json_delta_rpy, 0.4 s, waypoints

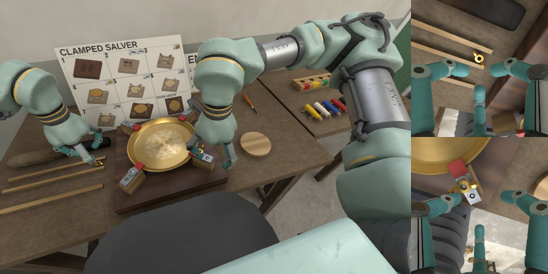R 346 -124 916, 1 0 -100, -14 -99 0, 68, tips 0 -39 146, 38 22 146, -38 22 146. L 491 226 866, 0 0 -100, 79 -61 1, 34, tips 0 25 133, 21 -12 133, -22 -12 133. Base. Head -17 49. Camera 100 -23 1289, 63 -20 -75, -30 -95 0

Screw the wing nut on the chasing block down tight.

{"right": {"position": {"x": 27.6, "y": 19.6, "z": -0.5}, "rotation": {"roll": -0.1, "pitch": 0.1, "yaw": 1.2}, "grip": 0.51, "thumb": {"thumb_x": 0.0, "thumb_y": -6.4, "thumb_z": 0.9}, "index": {"index_x": -0.6, "index_y": -0.4, "index_z": -0.2}, "middle": {"middle_x": 0.1, "middle_y": 0.0, "middle_z": -0.3}}, "left": {"position": {"x": 0.3, "y": 0.0, "z": -0.4}, "thumb": {"thumb_x": 0.0, "thumb_y": -0.3, "thumb_z": 0.0}, "index": {"index_x": -0.4, "index_y": 0.2, "index_z": -0.1}, "middle": {"middle_x": -0.7, "middle_y": -0.2, "middle_z": 0.1}}, "head": {"pan": 0.1, "tilt": 0.0}}
